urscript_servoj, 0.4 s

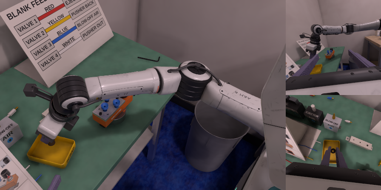R joints 91 1 -82 60 -110 78 41, 637 50 936, 41 13 -90, 31 -95 0, 20. L joints -4 48 11 133 112 -50 135, 395 123 1045, 39 -92 -7, -92 -39 -3, 128. Torso joints 300. Camera 200 251 1602, 36 -57 -74, -80 -60 7
servoj([1.5885, 0.0232, -1.4347, 1.0503, -1.9117, 1.3604, 0.7225]) # right
rq_move(215) # right
servoj([-0.0623, 0.8307, 0.1862, 2.3278, 1.9528, -0.8800, 2.3565]) # left
rq_move(0) # left
set_torso([0.300])

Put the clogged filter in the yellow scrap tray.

servoj([1.5831, 0.0167, -1.4366, 1.0401, -1.9164, 1.3476, 0.7191]) # right
rq_move(223) # right
servoj([-0.0621, 0.8299, 0.1860, 2.3267, 1.9541, -0.8809, 2.3550]) # left
